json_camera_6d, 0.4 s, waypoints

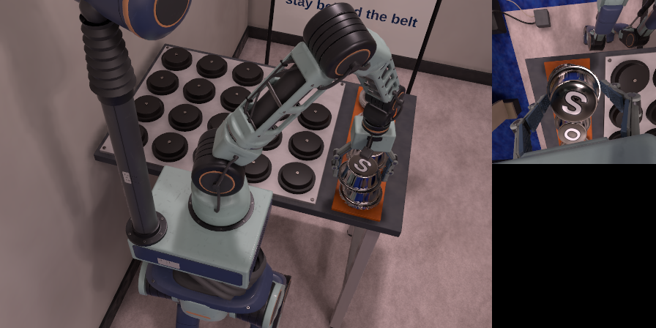R 299 25 1339, -2 64 77, -99 -10 5, 115. Base. Camera 1127, 3 -64 -77
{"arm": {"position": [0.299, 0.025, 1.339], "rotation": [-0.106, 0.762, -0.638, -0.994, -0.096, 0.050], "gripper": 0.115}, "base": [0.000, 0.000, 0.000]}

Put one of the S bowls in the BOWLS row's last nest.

{"arm": {"position": [0.152, -0.002, 1.372], "rotation": [0.317, 0.739, -0.595, -0.948, 0.229, -0.220], "gripper": 0.108}, "base": [0.000, 0.000, 0.000]}
